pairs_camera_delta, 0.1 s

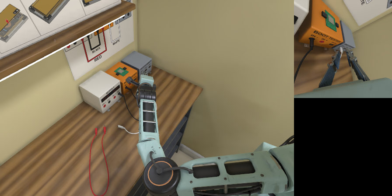R -20 -115 994, -7 -41 91, 24 -89 -38, 24. Camera 761, 2 -67 -74

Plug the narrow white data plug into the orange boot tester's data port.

position x=-15 y=+30 z=-32 rotation rx=-10.6 ry=-5.2 rz=+3.7 grip=+3
